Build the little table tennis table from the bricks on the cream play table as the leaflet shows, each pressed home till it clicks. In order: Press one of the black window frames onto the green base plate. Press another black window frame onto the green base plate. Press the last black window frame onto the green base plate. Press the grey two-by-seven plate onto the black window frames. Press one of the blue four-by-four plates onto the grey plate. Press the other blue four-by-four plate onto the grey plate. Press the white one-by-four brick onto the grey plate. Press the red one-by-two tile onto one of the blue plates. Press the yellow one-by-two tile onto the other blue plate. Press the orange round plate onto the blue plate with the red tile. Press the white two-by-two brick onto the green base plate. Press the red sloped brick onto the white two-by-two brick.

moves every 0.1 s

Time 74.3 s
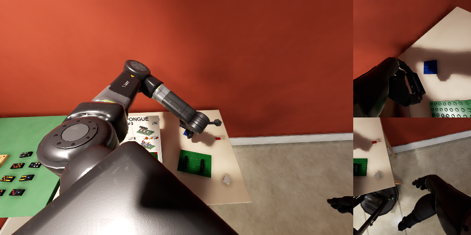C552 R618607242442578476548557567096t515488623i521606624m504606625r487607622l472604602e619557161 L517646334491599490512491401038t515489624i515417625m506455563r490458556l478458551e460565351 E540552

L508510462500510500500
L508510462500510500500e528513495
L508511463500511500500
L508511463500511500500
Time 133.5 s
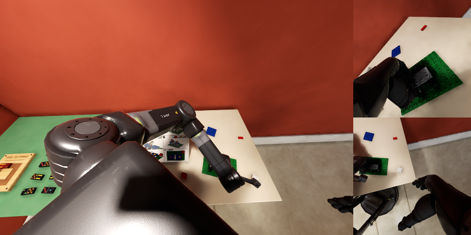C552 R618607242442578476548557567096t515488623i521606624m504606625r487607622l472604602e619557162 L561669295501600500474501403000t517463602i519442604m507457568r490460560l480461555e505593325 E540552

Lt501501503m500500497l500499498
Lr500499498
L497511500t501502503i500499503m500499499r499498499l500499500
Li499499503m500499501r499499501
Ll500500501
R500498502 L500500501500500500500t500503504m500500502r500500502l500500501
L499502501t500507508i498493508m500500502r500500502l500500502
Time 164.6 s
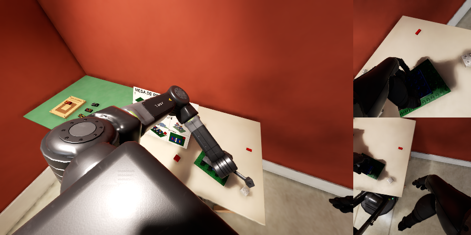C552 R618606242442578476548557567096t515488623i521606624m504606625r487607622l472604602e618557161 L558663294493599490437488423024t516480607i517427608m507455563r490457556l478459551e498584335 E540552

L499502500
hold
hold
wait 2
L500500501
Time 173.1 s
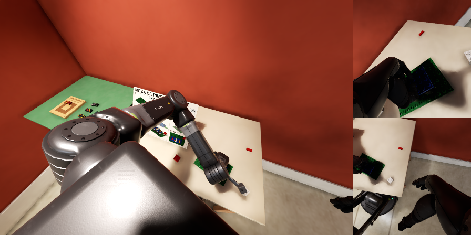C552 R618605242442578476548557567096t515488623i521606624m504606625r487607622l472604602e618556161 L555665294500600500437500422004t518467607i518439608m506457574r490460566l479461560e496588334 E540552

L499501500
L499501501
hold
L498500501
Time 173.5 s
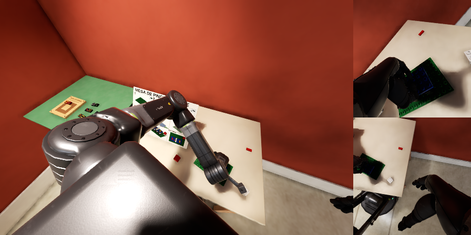C552 R618605242442578476548557567096t515488623i521606624m504606625r487607622l472604602e618556161 L555665294500600500437500422004t518467607i518439608m506457574r490460566l479461560e496588334 E540552

hold
L498500500e503498500
L498500500
hold
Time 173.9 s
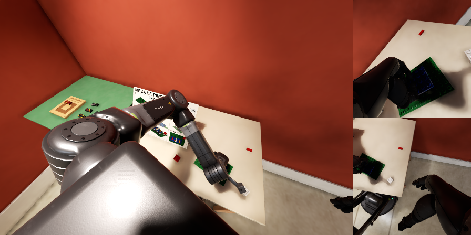C552 R618605242442578476548557567096t515488623i521606624m504606625r487607622l472604602e618556161 L555665294500600500437500422004t518467607i518439608m506457574r490460566l479461560e496587334 E540552

R499499501
hold
hold
L499500500
L499502500
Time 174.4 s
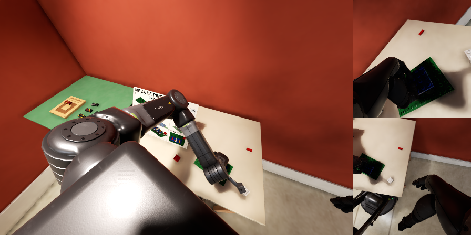C552 R618605242442578476548557567096t515488623i521606624m504606625r487607622l472604602e619557161 L555665294500600500437500422004t518467607i518439608m506457574r490460566l479461560e496587334 E540552

L499505500
L499506500
L499508500
R499499500 L499509500500500500500
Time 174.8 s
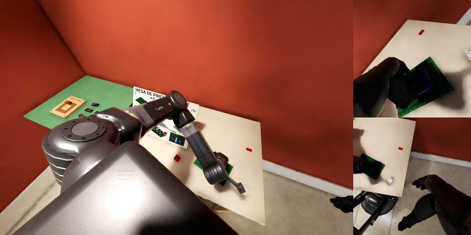C552 R618605243442578476548557567096t515488623i521606624m504606625r487607622l472604602e619557161 L555667294500600500437500422003t517467605i518439607m506457574r490460566l479461560e496588334 E540552

Lt500501501
L498508500
L498509500t500501502i499499502
L498509500i499498503
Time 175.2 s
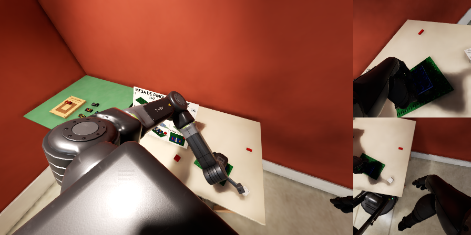C552 R618605242442578476548557567096t515488623i521606624m504606625r487607622l472604602e619557161 L555667294501600500437501422003t517467605i518440606m506457574r490460566l479461560e496589334 E540552

L498510500i499498503
Lt501498501i500501501m500500499r500500499l500500499
L498511501t501496500i500503500m500500497r500500497l501500497
hold
L498510501t501496500m500500497r500500497l501499497
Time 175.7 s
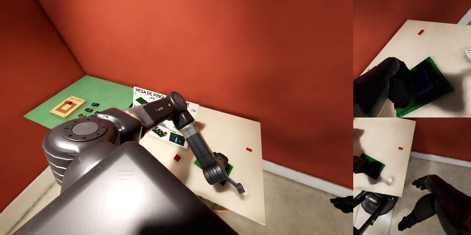C552 R618605242442578476548557567096t515488623i521606624m504606625r487607622l472604602e619556161 L556668295501600500437501422000t517463603i519442604m506457571r490460563l479461557e496589334 E540552

Lm500500497r500500497l501500497
Lt501500502m500500497r500500497l500500498
Lt501501502m500500497r500500497l500500498
Lt500503503i499499503m500500497r500499498l500499498
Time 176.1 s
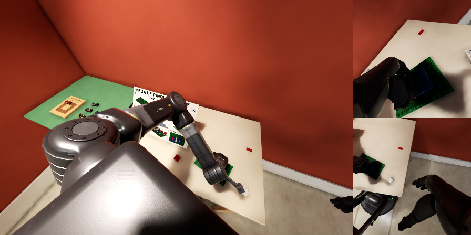C552 R618605242442578476548557567096t515488623i521606624m504606625r487607622l472604602e619556161 L556668295501600500437501422000t517461603i519443604m506457568r490460560l479461555e496589334 E540552

Li499498503m500499498l500499499
R500498501 L499498500500500501500t500505504i499496504m500499500r500499500
L498495499t499511505i498490504m500500502r500500502l500500502
R499498501 L496489500500500501500t498517504i497483503m500499504r499499504l501502503
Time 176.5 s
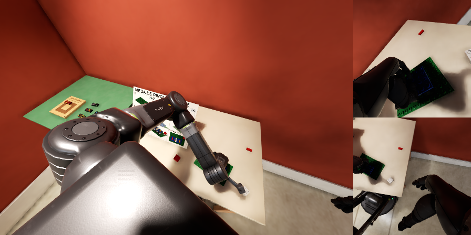C552 R618605242442578476548557567096t515488623i521606624m504606625r487607622l472604602e618556161 L555667294500600500437501422008t517469607i518436608m506456568r490459560l479460555e496589334 E540552

L493479501t498515501i498485500m500500506r499500504l500501505
L484475504499496500500t499511500m500500505r500500504e493488510
L471479506499491500500t500505499m500501504r500500502e486493511
L460487508499486501500r500500502l500500501e479500510
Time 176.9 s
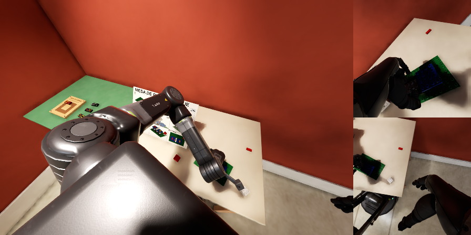C552 R618604242442578476548557567096t515488623i521606624m504606625r487607622l472604602e618556161 L549659295500600499441500419027t516482607i516424607m506456573r490459565l478461559e492585337 E540552

L455491510499485501500e474503509
L453493511499485501500r500501501e470503509
L452495511498485501500e467504508
L453495510498485501500e467503507
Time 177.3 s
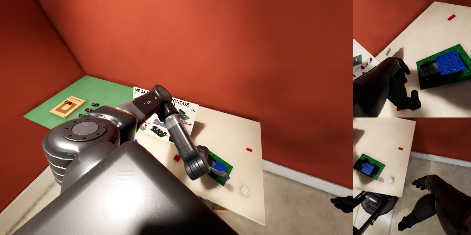C552 R618605242442578476548557567096t515488623i521606624m504606625r487607622l472604602e619556161 L529656300500600497462497407027t516483607i516424607m506457574r490460566l478461559e480586341 E540552

L453495510499485501500e466502506
L452494509499485501500e465501505
L452494509499485501500e463499504
L452494509499485502500e461498503
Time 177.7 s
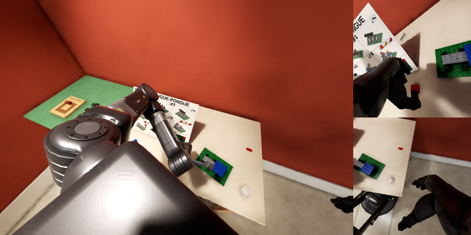C552 R618605242442578476548557567096t515488623i521606624m504606625r487607622l472604602e619556161 L512654303499600495480495402027t516483607i516424607m506457574r490460566l478461559e465587344 E540552

L453495510499485501500e459495502
L453500513499485501500e456492501
L453506515499486500500e452489499
L455510517499487500500e451486497
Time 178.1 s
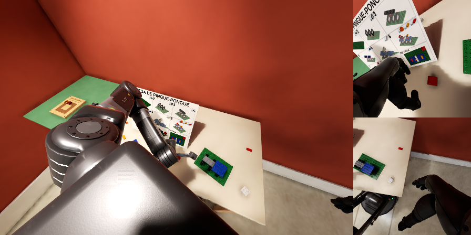C552 R618605242442578476548557567096t515488623i521606624m504606625r487607622l472604602e619556161 L494654308500600494500494400027t516483607i516424607m506457574r490460566l478461559e448583344 E540552

L455512517499487500500e447487491
L456512517499487500500e446487486
L455512518499487500500
L455512518500487500500
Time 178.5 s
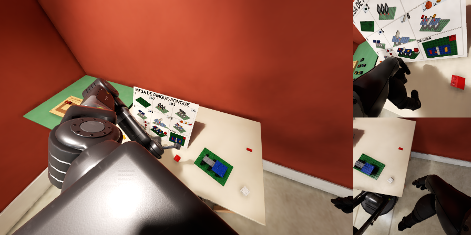C552 R618604242442578476548557567096t515488623i521606624m504606625r487607622l472604602e619556161 L474659315501600492521492403027t516483607i516424607m506457574r490460566l478461559e427577340 E540552

L456512518500487500500
L457512519499487500500
L458511519499487500500
L457511518499487500500
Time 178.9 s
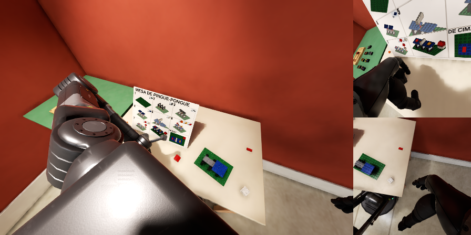C552 R618604242442578476548557567096t515488623i521606624m504606625r487607622l472604602e619556161 L459664322502600492536491407027t516483607i516424607m506457574r490460566l478461559e412568333 E540552

L457512517500487500500
L457513517500487500500
L458513517499487500500
L461514516499490500500
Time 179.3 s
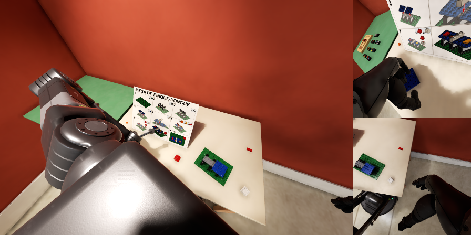C552 R618604242442578476548557567096t515488623i521606624m504606625r487607622l472604602e619556161 L440670329505600492554490416027t516483607i516424607m506457574r490460566l478461559e404561328 E540552

L464515513
L471515509
L477513506
L487508504
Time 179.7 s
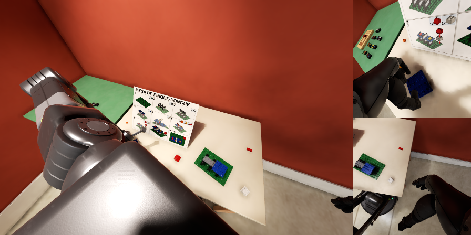C552 R618604242442578476548557567096t515488623i521606624m504606625r487607622l472604602e619556161 L429676333505600492556490418027t516483607i516424607m506457574r490460566l478461559e402559326 E540552

L494503502
hold
L500499500500499500500
hold
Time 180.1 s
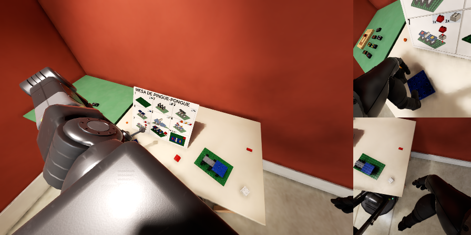C552 R618604242442578476548557567096t515488623i521606624m504606625r487607622l472604602e619556161 L428676333505600492556490418027t516483607i516424607m506457574r490460566l478461559e401559326 E540552

hold
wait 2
L502499501
L503499501
hold
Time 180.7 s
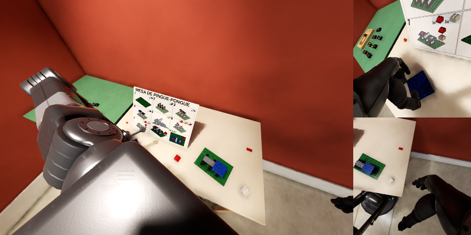C552 R618604242442578476548557567096t515488623i521606624m504606625r487607622l472604602e619556161 L428676333505600492557490418027t516483607i516424607m506457574r490460566l478461559e402559326 E540552

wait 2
L500501500
L500502501
L500503501
L501504501
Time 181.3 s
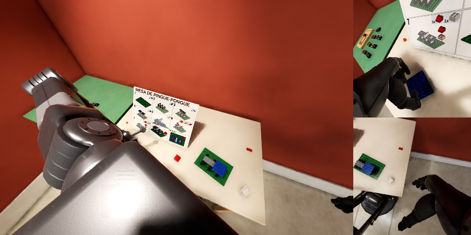C552 R618604242442578476548557567096t515488623i521606624m504606625r487607622l472604602e619556161 L428677333505600492557490418027t516483607i516424607m506457574r490460566l478461559e402560326 E540552

L501505501500501499500
L501505501
L501504501
L501502501
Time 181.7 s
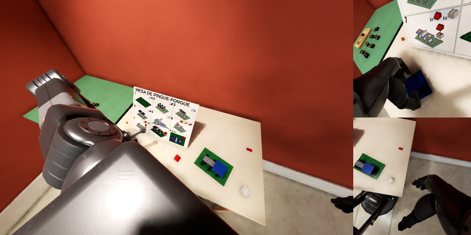C552 R618604242442578476548557567096t515488623i521606624m504606625r487607622l472604602e619556161 L429679333506599492556490418027t516483607i516424607m506457574r490460566l478461559e403561327 E540552

hold
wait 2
L501500500
hold
L500501501
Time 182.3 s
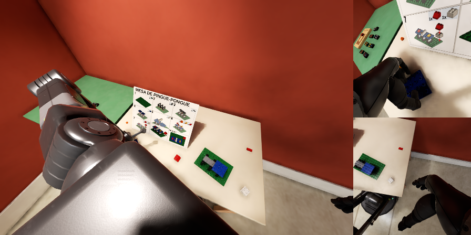C552 R618604242442578476548557567096t515488623i521606624m504606625r487607622l472604602e619556161 L429680333506599492556490418027t516483607i516424607m506457574r490460566l478461559e403561327 E540552

L500501501
L500502501500500499500
L501502500
L500502500
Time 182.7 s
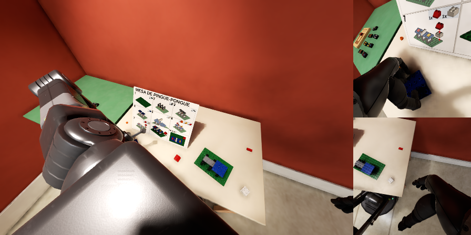C552 R618604242442578476548557567096t515488623i521606624m504606625r487607622l472604602e619556161 L429681334507599492556489418027t516483607i516424607m506457574r490460566l478461559e404562327 E540552

L500502501
L500502501
L500499500
Lt500501500
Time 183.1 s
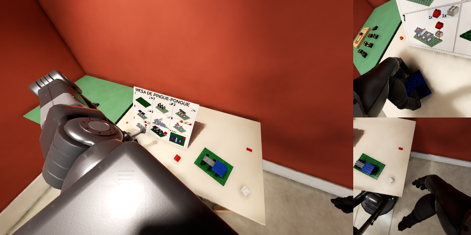C552 R618604242442578476548557567096t515488623i521606624m504606625r487607622l472604602e619556161 L429681334507599491556489418028t516483606i516424607m506457574r490460566l478461559e404562328 E540552

L500499501
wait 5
L500500500
L500501500
hold
hold
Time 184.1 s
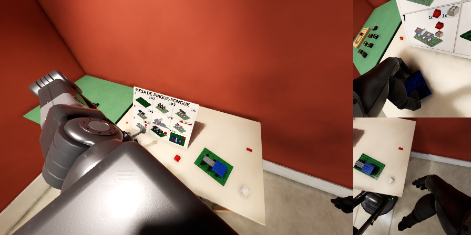C552 R618604242442578476548557567096t515488623i521606624m504606625r487607622l472604602e619556161 L429681334507599492556489418028t516483607i516424607m506457574r490460566l478461559e404562327 E540552

Lt501495500i501505500
hold
Li501505500
Lt500501500i500502500
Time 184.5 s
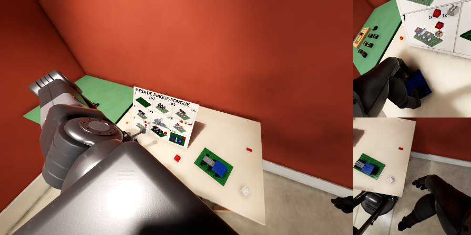C552 R618604242442578476548557567096t515488623i521606624m504606625r487607622l472604602e619556161 L429681334507599492556489418024t516481607i517428607m506457574r490460566l478461559e404562328 E540552

Lt500498499i500503499m500500499
Lt500494498i501506498m500500497r500500497l501500498
Lt500490498i501508497
Lm500500497r500500497l501499497
Li501509497m500500497r500500497
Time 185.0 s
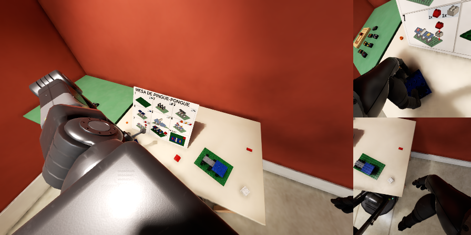C552 R618604242442578476548557567096t515488623i521606624m504606625r487607622l472604602e619556161 L429681334507599492556489418023t516481607i517428607m506456571r490460563l479460556e404562328 E540552

Lm500500497r500500497l501499498
Lm500500497r500500497l500500498
hold
Lm500500497r500499497l500500498
R500498501
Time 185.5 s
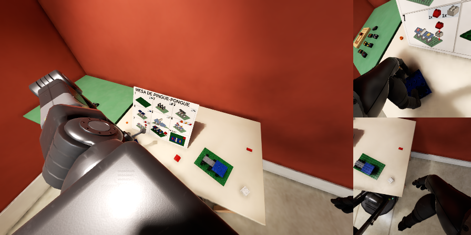C552 R618604242442578476548557567096t515488623i521606624m504606625r487607622l472604602e619556161 L429681334507599492556489418023t516481607i517428607m506456567r490460560l479460554e404562327 E540552

L500499500m500500497r500499498l500499498
L501499500
L501497500m500499498r500499499
R501500500 L501495501
